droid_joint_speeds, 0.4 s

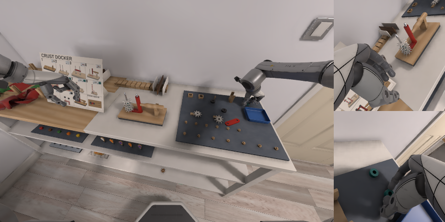R joints 84 66 -104 70 -110 69 -78, 694 -507 16, 0 0 -100, 31 -95 0, 6, tips 17 36 122, 18 67 123, 7 48 71, -11 45 62. L joints 117 107 -126 107 -55 44 145, 511 406 204, 0 0 -100, -78 62 0, 30, tips 15 -28 135, 26 -74 136, 7 -74 135, -11 -44 71. Torso joints 628. Base. Head 0 46. Camera 136 1 528, 70 0 -72, 0 -100 0

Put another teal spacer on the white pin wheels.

[0.01, 0.01, 0.00, 0.01, 0.00, 0.01, -0.01, 0.98, 0.000, 0.000, 0.000, 0.000, 0.000, 0.000, 0.000, 0.000, 0.000, 0.000, 0.000, 0.002, 0.00, 0.00, 0.00, 0.00, 0.00, 0.00, 0.00, 0.71, 0.000, 0.000, 0.000, 0.000, 0.000, 0.000, 0.000, 0.000, 0.000, 0.000, 0.000, 0.000, 0.000, 0.000, 0.000, 0.000, 0.00, 0.00]
